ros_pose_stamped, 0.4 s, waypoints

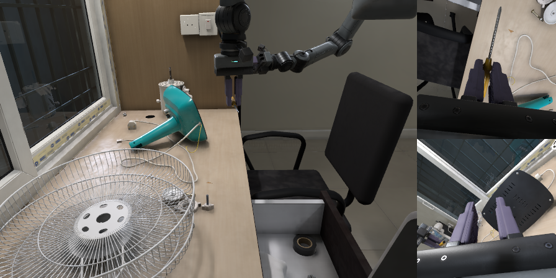R 481 103 259, 62 79 4, 62 -45 -64, 30. L 299 529 238, 0 0 -100, 81 59 -1, 14. Base. Camera -49 1216 461, 49 -78 -40, -85 -52 -3
right_pose: {position: {x: 0.4809, y: 0.1028, z: 0.2593}, orientation: {x: -0.689, y: -0.071, z: -0.502, w: 0.519}}
right_gripper: {position: 0.0304}
left_pose: {position: {x: 0.2985, y: 0.5295, z: 0.2382}, orientation: {x: -0.454, y: -0.891, z: 0.003, w: 0.001}}
left_gripper: {position: 0.0136}
base: {forward: 0.0000, left: 0.0000, turn_left: 0.000}

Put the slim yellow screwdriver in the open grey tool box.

right_pose: {position: {x: 0.4806, y: 0.1029, z: 0.2756}, orientation: {x: -0.689, y: -0.071, z: -0.502, w: 0.519}}
left_pose: {position: {x: 0.2983, y: 0.5292, z: 0.2553}, orientation: {x: -0.454, y: -0.891, z: 0.003, w: 0.000}}
left_gripper: {position: 0.0000}
